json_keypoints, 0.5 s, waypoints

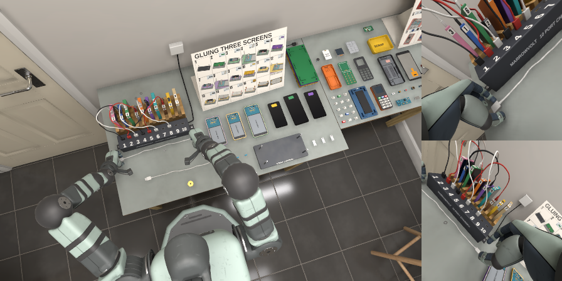R 481 -90 142, -1 14 -99, 100 9 0, 11, tips 12 22 104, 13 55 105, 5 37 62, -8 34 56. L 523 237 12, 0 -14 -99, -100 -2 0, 13, tips 13 -22 104, 13 -57 105, 5 -37 62, -8 -34 55. Base. Camera 183 -53 1253, 25 -9 -96, -28 -96 2
{"right": {"points": [482.7, -106.5, 260.6, 465.6, -91.7, 141.7, 496.5, -89.0, 141.7], "thumb": [12.4, 22.5, 104.4], "index": [12.8, 55.3, 105.3], "middle": [4.9, 37.0, 62.5], "ring": [-8.2, 34.0, 55.5]}, "left": {"points": [523.1, 254.4, 131.3, 506.9, 237.2, 12.5, 539.4, 237.7, 12.4], "thumb": [12.5, -21.7, 104.1], "index": [13.1, -57.0, 105.4], "middle": [5.3, -36.6, 62.4], "ring": [-8.1, -33.6, 55.2]}, "base": [0.0, 0.0, 0.000]}

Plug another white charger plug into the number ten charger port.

{"right": {"points": [482.6, -107.1, 260.5, 465.6, -91.9, 141.6, 496.6, -89.0, 141.6], "thumb": [12.3, 22.6, 104.4], "index": [12.6, 55.5, 105.4], "middle": [4.9, 36.8, 62.3], "ring": [-8.2, 34.1, 55.8]}, "left": {"points": [509.9, 243.1, 132.1, 493.6, 235.9, 12.3, 526.0, 237.4, 12.2], "thumb": [12.7, -22.2, 104.1], "middle": [5.3, -36.7, 61.9], "ring": [-8.1, -33.7, 54.4]}, "base": [0.0, -0.2, 0.000]}
